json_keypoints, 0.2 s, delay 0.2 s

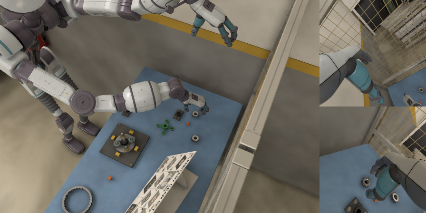R 914 231 65, -2 0 -100, 87 48 -2, 55, tips 21 20 153, 33 95 155, 9 95 155. L 952 190 669, 7 17 -98, -98 -15 -10, 119, tips 21 14 152, 30 -130 154, 6 -130 154. Camera 1253 -597 1458, -31 45 -84, 83 56 -1
{"right": {"points": [916.3, 231.3, 185.4, 881.2, 213.3, 66.1, 946.5, 249.5, 64.8], "thumb": [21.4, 20.3, 153.4], "index": [33.4, 95.4, 155.1], "middle": [8.7, 95.4, 154.9]}, "left": {"points": [943.3, 169.1, 786.5, 883.5, 179.2, 661.8, 1020.3, 199.8, 675.3], "thumb": [21.4, 13.5, 151.9], "index": [29.9, -129.6, 153.6], "middle": [5.8, -130.1, 154.5]}}

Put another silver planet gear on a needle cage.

{"right": {"points": [924.0, 243.1, 172.8, 892.2, 223.2, 52.8, 954.4, 265.4, 52.9], "thumb": [21.6, 19.5, 153.4]}, "left": {"points": [943.0, 168.5, 786.6, 883.3, 178.7, 661.9, 1020.1, 199.2, 675.5]}}
